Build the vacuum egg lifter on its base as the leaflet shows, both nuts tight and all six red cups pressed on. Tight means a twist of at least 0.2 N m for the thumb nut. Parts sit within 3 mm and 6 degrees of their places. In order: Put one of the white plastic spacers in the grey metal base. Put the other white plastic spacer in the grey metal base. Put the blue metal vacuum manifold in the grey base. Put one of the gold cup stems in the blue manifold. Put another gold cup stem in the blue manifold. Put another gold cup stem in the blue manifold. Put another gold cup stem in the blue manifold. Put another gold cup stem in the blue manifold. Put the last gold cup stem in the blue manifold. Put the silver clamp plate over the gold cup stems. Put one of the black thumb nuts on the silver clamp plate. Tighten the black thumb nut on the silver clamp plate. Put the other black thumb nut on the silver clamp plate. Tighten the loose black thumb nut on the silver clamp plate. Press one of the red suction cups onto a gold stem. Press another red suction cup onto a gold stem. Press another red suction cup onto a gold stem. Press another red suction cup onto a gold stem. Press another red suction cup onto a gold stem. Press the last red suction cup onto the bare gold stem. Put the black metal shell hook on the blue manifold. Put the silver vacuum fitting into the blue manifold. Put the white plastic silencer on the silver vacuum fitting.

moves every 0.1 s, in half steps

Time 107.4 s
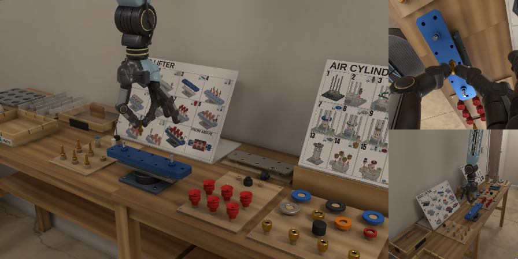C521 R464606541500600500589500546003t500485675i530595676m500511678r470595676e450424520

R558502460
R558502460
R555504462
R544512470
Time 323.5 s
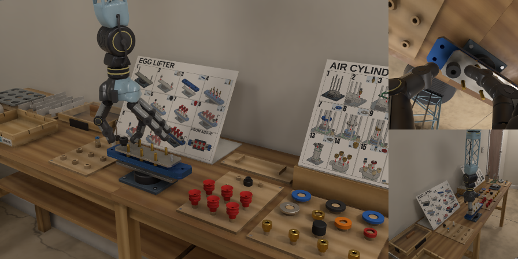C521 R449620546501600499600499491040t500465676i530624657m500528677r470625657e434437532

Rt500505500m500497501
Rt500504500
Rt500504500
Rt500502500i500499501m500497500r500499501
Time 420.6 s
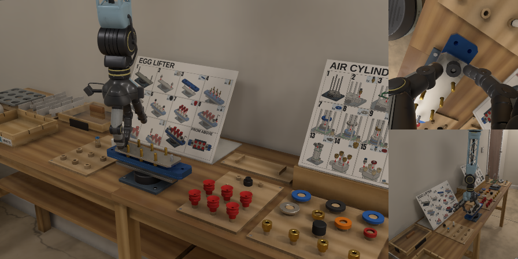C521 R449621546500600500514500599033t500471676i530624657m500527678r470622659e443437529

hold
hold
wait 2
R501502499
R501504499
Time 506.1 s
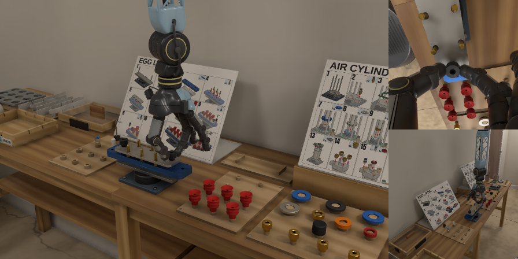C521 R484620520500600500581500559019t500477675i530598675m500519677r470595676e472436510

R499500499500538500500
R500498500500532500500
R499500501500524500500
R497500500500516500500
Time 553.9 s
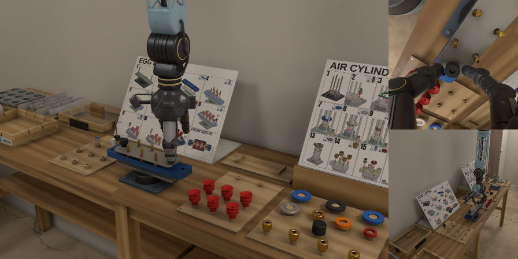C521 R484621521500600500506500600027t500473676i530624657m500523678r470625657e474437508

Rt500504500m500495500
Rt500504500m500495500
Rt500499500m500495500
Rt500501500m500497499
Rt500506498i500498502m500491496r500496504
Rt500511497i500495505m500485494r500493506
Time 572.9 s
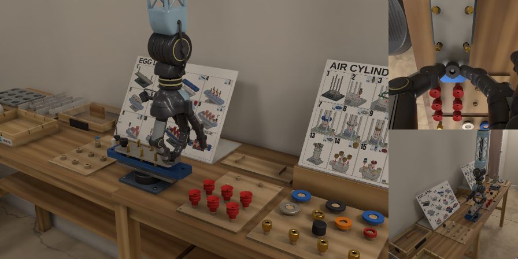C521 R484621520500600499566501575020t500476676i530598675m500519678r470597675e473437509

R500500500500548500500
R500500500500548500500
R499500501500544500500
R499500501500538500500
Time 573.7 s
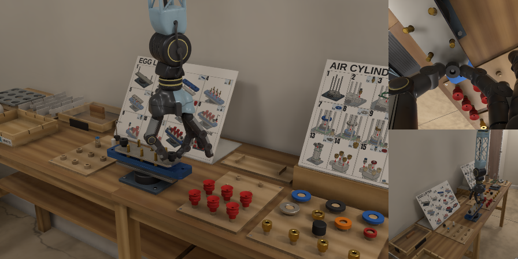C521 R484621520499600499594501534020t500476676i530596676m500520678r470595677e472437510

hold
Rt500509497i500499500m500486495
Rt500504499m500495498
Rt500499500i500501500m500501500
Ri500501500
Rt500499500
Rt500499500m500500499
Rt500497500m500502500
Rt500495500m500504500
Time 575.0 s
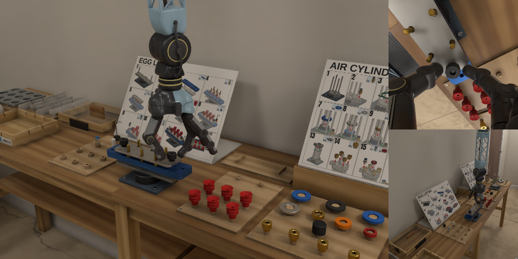C521 R484621521499600499594501535032t500471676i530611668m500526678r470609669e472437510

R499500499500476500500i500514490r500516489
R499500499500460500500i500510492r500511491
R501500499500446500500i500507494r500507494
R501500499500438500500
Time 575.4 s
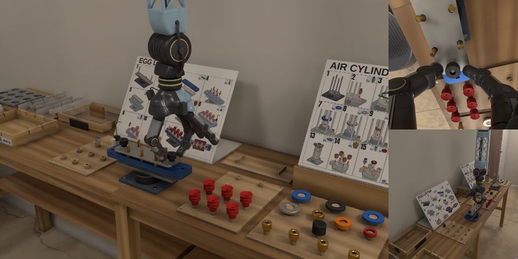C521 R484621520500600499577501564032t500471676i530623658m500526678r470623658e473437509

R501500499500434500500r500502498
R499500499500432500500i500501499
R499500499500432500500
R500500500500436500500
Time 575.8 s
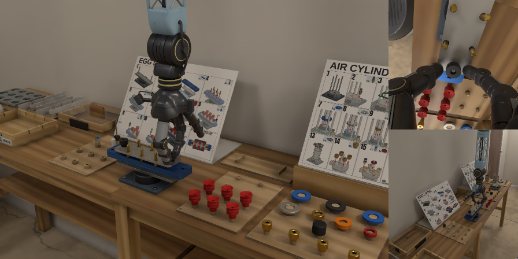C521 R484621520500600499536501593032t500471676i530624657m500526678r470624657e474437509

R501500499500442500500
R500500500500454500500
R500500500500468500500
R500500500500484500500
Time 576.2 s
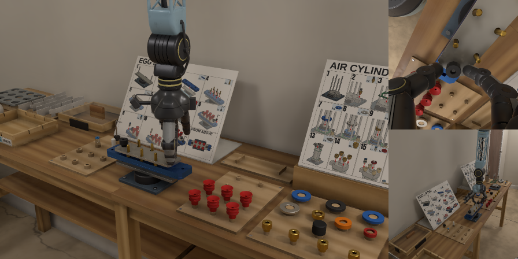C521 R484621520500600499506501600032t500471676i530624657m500526678r470624657e474437508

hold
R500500500500500500500
hold
Rt500501500m500499500
Rt500505500m500495500
hold
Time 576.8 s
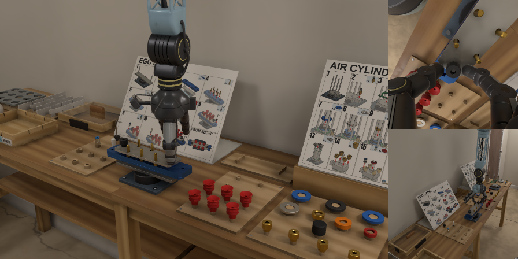C521 R484621520500600499506501600027t500473676i530624657m500524678r470624657e474437508

Rt500505500m500495500
Rt500505500m500495500
Rt500505500m500500501
Rt500502499i500500501m500496498
Rt500506498i500496504m500489496r500495504
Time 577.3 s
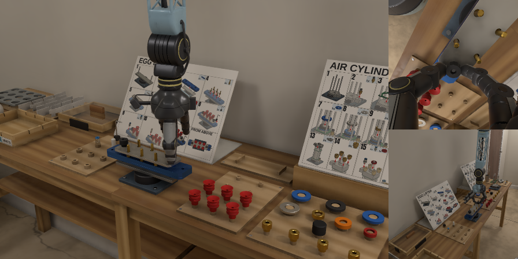C521 R484621520500600499506501600021t500477676i530625657m500521678r470624657e474437508

Rt500510496i500493506m500483493r500493506
Ri500493506m500482493r500492506
Rt500511496i500492506r500492506
R500498500500508500500t500511496i500492506r500492506
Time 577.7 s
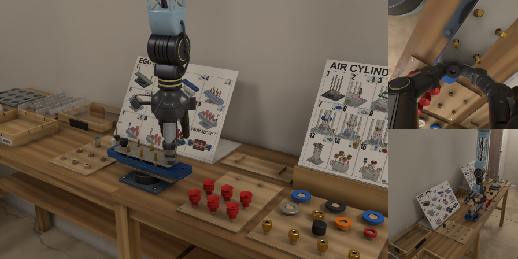C521 R484621520500600499506501600019t500478676i530615665m500520678r470614665e474437508

R500498500500518500500i500492506r500492505
R500498500500530500500i500492505r500492505
R499498501500538500500i500492505r500492505
R499498501500544500500i500493504r500492505
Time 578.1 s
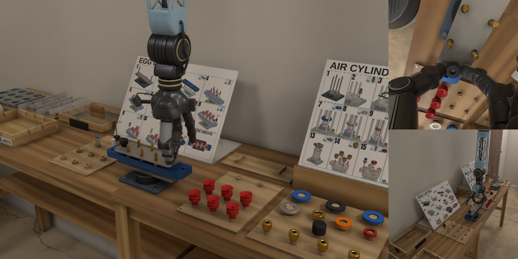C521 R484621520500600499530501595019t500478676i530605671m500520678r470604671e474437508

R500498500500548500500i500493504r500492504
R500498500500550500500i500494503r500492504
R500498500500550500500
R499498501500550500500i500496501r500496502
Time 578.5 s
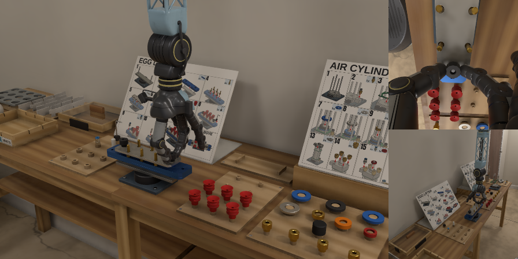C521 R484621520500600499563501578019t500478676i530599675m500520678r470596676e473437509

R499498501500548500500
R500498500500548500500i500497501
R500496500500546500500
R500498500500540500500
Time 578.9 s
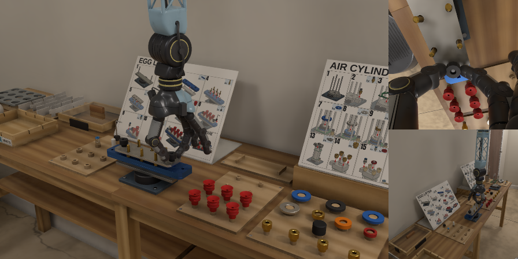C521 R484621520499600499586501552019t500478676i530595676m500520678r470595676e473437509

R499498501500534500500
R499498501501526499500
R499498501500520500500
R500498503500512500500
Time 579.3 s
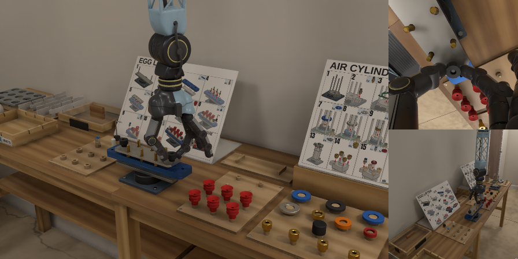C521 R484621520499600499594501535019t500478676i530595676m500520678r470595676e473437510

hold
hold
R500500500500500500500
hold
hold
hold
R500500500
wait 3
Rt500509497m500487496
Rt500503499m500496499
Rt500499500m500501500
hold
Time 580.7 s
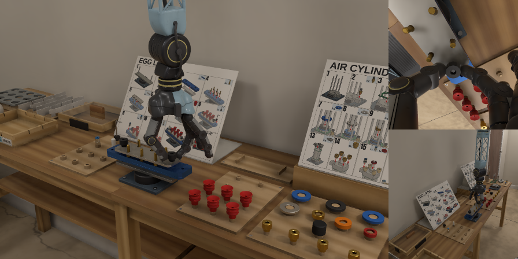C521 R484621520500600500594500534022t500476676i530595676m500522678r470595676e472437510

Rt500499500
Rt500499500m500501500
Rt500497500m500503500
Rt500495500i500510495m500505500r500510495
Ri500517491r500517491
Ri500517490r500517490
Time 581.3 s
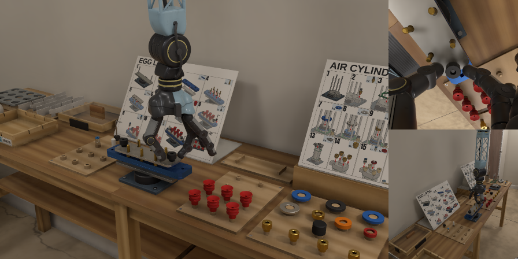C521 R484621520500600500594500534031t500472676i530607670m500526678r470607670e472438510

R500500500500498500500t500499500i500516489r500516489
R500498500500488500500i500513490r500514490
R501496501500474500500i500510492r500510492
R501496501500458500500r500506495
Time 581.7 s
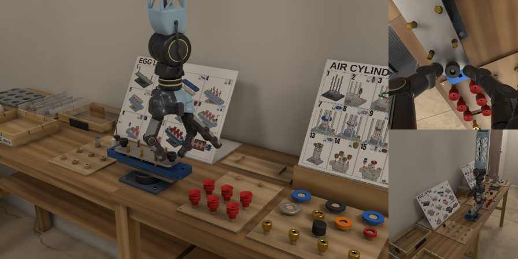C521 R484621520500600500589500546032t500471676i530623658m500527678r470622659e473437510

R500500500500444500500i500503498
R499500499500436500500
R499500499500434500500
R500500500500432500500
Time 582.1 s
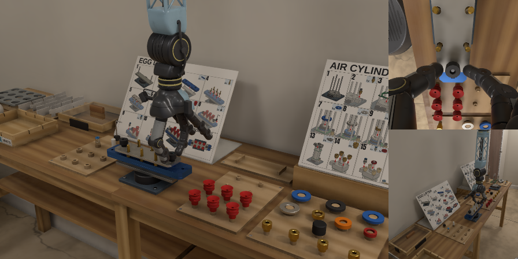C521 R484621520500600500557500582032t500471676i530625657m500527678r470625657e473437509

R500500500500434500500
R500500500500438500500
R500500500500444500500
R500500500500456500500
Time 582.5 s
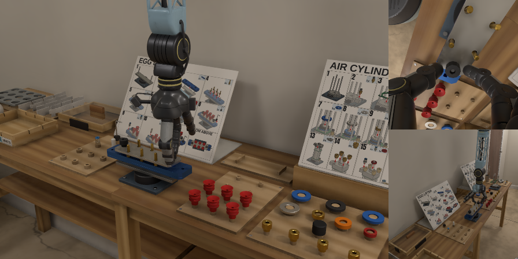C521 R484621520500600500516500599032t500471676i530625657m500527678r470625657e474437508

R500500500500470500500
R500500500500484500500
hold
hold
Rt500502500m500499500
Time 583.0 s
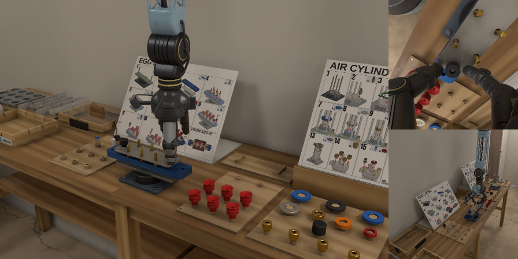C521 R484621520500600500505500600032t500471676i530625657m500527678r470625657e474437508

Rt500505500m500495500
Rt500505500
Rt500505500m500495500
Rt500501500m500495500
Rt500501500m500499500
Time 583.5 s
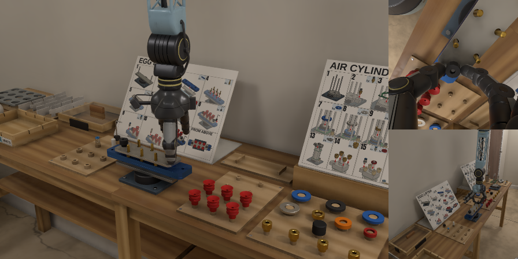C521 R484621520500600500506500600023t500475676i530625657m500522678r470625657e474437508

Rt500505498i500499501m500493497r500498502
Rt500510497i500495504m500487495r500493506
R500500500500502500500t500513495i500491508m500483493
R500498500500510500500t500512496m500484494r500492506
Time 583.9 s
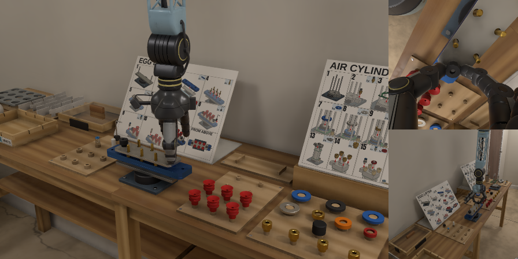C521 R484621520500600500507500600020t500477676i530618663m500520677r470618662e474437508

R500498500500518500500i500492506m500483494r500492506
R500498500500530500500i500492506r500492506
R500498500500540500500i500492505r500492505
R500498500500546500500i500493505r500492505
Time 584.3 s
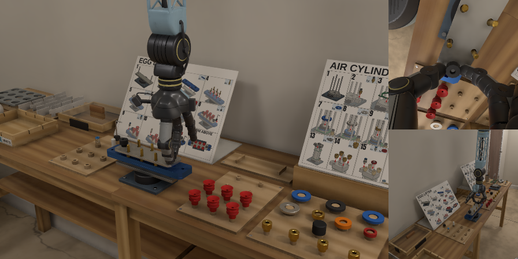C521 R484621520500600500531500595020t500477676i530608670m500520678r470608669e474437508

R500498500500548500500i500495503r500492505
R500498500500550500500i500496502r500492505
R500498500500550500500i500499500r500494503
R500498500500550500500i500498501
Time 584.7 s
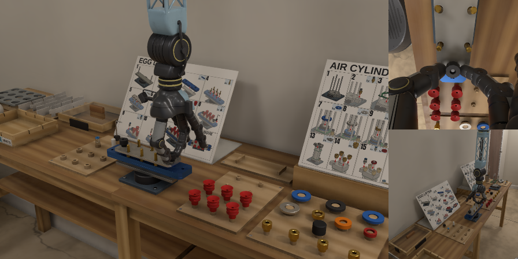C521 R484621520500600500563500577020t500477676i530604672m500520678r470599675e473437509

R500498500500548500500i500496502r500498501
R499498501500548500500i500495503r500497501
R499498501500546500500
R499498501500540500500
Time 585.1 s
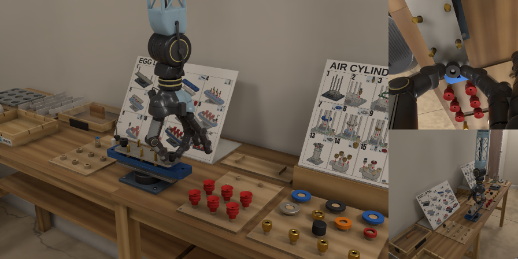C521 R484621520500600499586500551020t500477676i530600675m500520678r470596676e473437509

R499498501500532500500r500498501
R499498501500526500500
R499498501500520500500
hold
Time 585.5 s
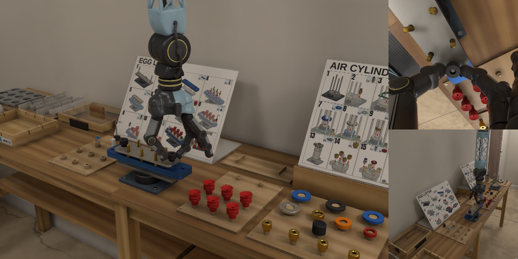C521 R484621520500600499594500534020t500477676i530599675m500520678r470594677e472437510

R500498500500502500500
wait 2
Rt500506498m500492497
Rt500499500m500499500
Rm500501500
R499500501
Rt500499500m500501500
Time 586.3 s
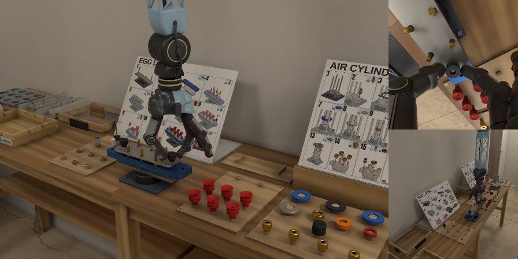C521 R484621520500600499594500534024t500475676i530599675m500522678r470594677e472437510

hold
Rt500496500m500503500
hold
Rt500498500i500505497m500503500r500506497
Ri500514491r500517491
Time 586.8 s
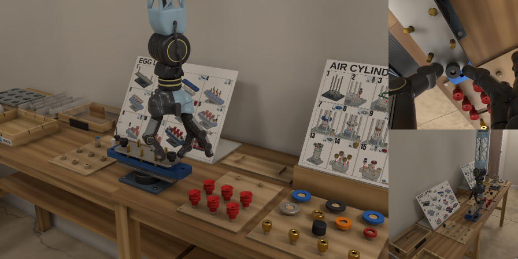C521 R484621520500600499594500534031t500471676i530602673m500526678r470598675e472437510

R500500500500494500500i500515491r500520488
R501498499500484500500i500515490m500501500r500516490
R500498500500468500500i500512490r500514490
R500500500500450500500r500510492
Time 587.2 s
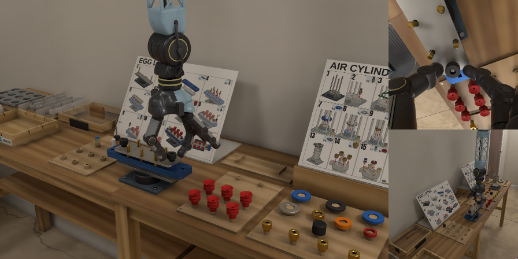C521 R484621521500600499587500550032t500471676i530619662m500527678r470621661e472437510

R500500500500438500500i500505496
R500500500500434500500i500503497r500503497
R500500500500432500500i500503497r500503497
R499500499500432500500i500505496r500504496
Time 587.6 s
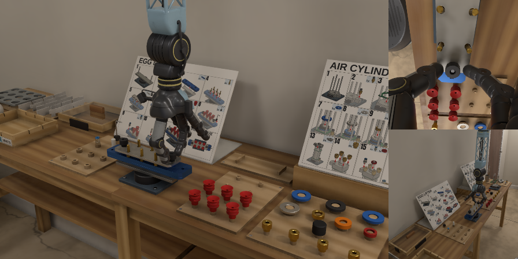C521 R484621520500600500552500585032t500471676i530617663m500527678r470621660e473437509

R500498500500434500500i500503497
R500498500500440500500i500504497
R500500500500450500500i500505496
R500500500500462500500i500508493
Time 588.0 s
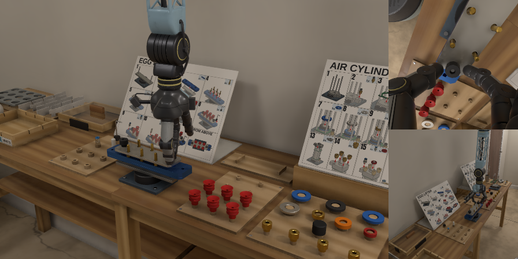C521 R484621520500600500513500599032t500471676i530621660m500527678r470621660e474437508

R500500500500476500500i500505495
Ri500502498
hold
hold
Rt500504500m500496500r500503497
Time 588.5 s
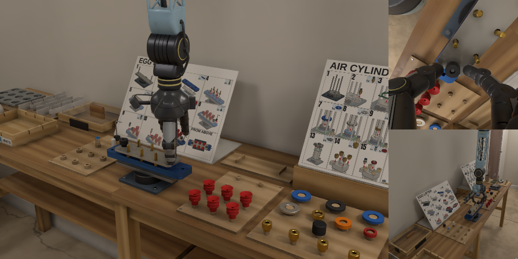C521 R484621520500600500505500600032t500472676i530625657m500527678r470621660e474437508

Rt500505500m500495500
Rt500505500m500495500
Rt500505500m500495500
Rt500501500m500495500
Rt500501500m500499500
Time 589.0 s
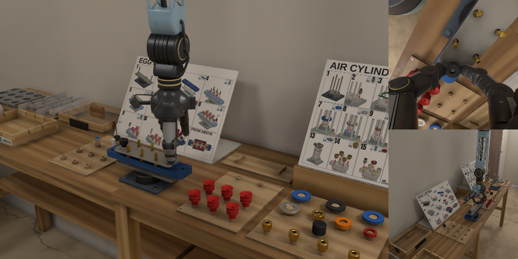C521 R484621520500600500506500600022t500476676i530625657m500521679r470621661e474437508

Rt500505498i500498502m500493497r500503497
Rt500510497i500493506m500487495r500499501
Rt500513495i500493506m500483493r500495504
Ri500492506r500493505
R500500500500504500500i500492506m500483494r500493505
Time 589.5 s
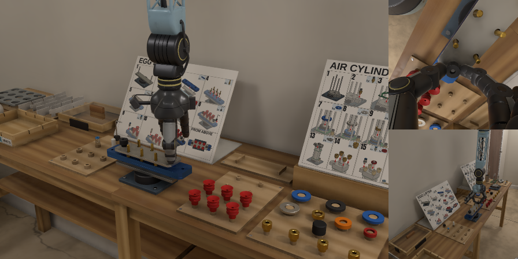C521 R484621520500600500506500600019t500477676i530619662m500519678r470617664e474437508

R500498500500514500500i500492506m500483493r500492505
R500498500500524500500i500492505r500492505
R500498500500536500500i500492505r500492505
R500498500500544500500i500492505r500492505
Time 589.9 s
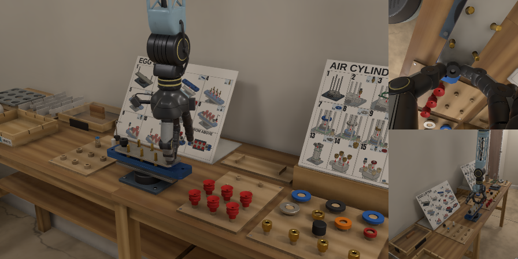C521 R484621520500600500523500597018t500478676i530607670m500519678r470606671e474437508

R499498501500548500500i500492505r500494503
R499498501500548500500
R500500500500548500500i500496502r500497501
R500498500500550500500r500496502
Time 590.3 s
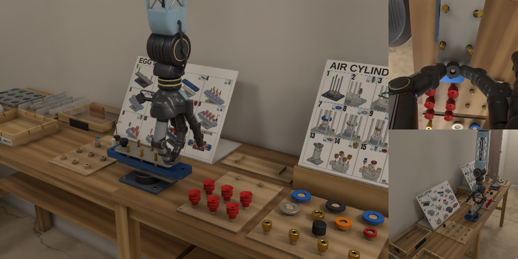C521 R484621520500600500556500583018t500478676i530600675m500519678r470599674e473437509

R500498500500550500500
R500498500500550500500i500498501r500496501
R500498500500548500500
R500498500500544500500
